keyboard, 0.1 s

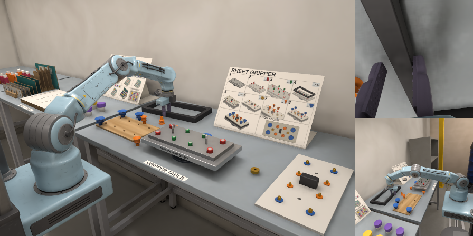R -67 492 1359, 0 100 1, 57 -1 82, 34. Base. Camera 1370, -1 37 93, 100 4 0

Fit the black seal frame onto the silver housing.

> x22
